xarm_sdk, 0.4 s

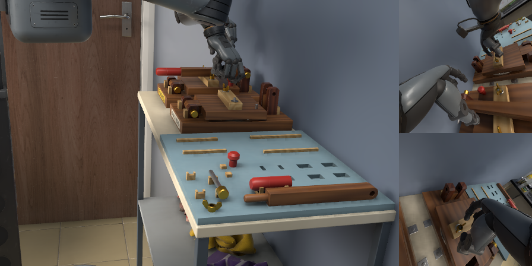R 562 41 920, -4 17 -99, 35 -92 -17, 16, tips 17 23 108, 26 69 109, 6 43 75, -13 40 66. L 652 234 978, 8 -19 -98, -38 90 -21, 56, tips 17 3 124, 28 -95 125, 6 -44 75, -13 -41 66. Base. Camera -91 -1167 1246, 41 85 -34, 91 -41 6
right.set_servo_cartesian([562.2, 40.7, 919.6, -170.2, -1.3, 20.8])
right.set_gripper_position(145)
right.move_thumb(17.3, 23.4, 107.6)
right.move_index(26.0, 69.1, 108.7)
right.move_middle(5.6, 43.5, 74.8)
right.move_ring(-13.1, 40.1, 66.3)
left.set_servo_cartesian([652.0, 234.4, 978.1, -167.9, -0.2, -157.0])
left.set_gripper_position(494)
left.move_thumb(16.7, 2.8, 123.6)
left.move_index(28.0, -95.1, 125.0)
left.move_middle(5.6, -43.8, 75.0)
left.move_ring(-13.2, -40.8, 66.3)
base.move(0.0, 0.0, 0.0)

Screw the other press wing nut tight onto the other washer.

right.set_servo_cartesian([561.8, 40.9, 949.0, -170.2, -1.3, 20.8])
right.move_thumb(17.6, 23.9, 107.5)
right.move_index(26.2, 69.1, 108.4)
right.move_middle(5.6, 43.5, 74.9)
right.move_ring(-13.1, 40.1, 66.4)
left.set_servo_cartesian([651.9, 234.3, 977.2, -167.9, -0.2, -157.0])
left.move_thumb(17.3, 2.2, 123.6)
left.move_index(28.5, -95.8, 124.9)
left.move_middle(5.6, -43.9, 75.1)
left.move_ring(-13.2, -40.8, 66.4)
base.move(-0.3, 0.0, 0.0)
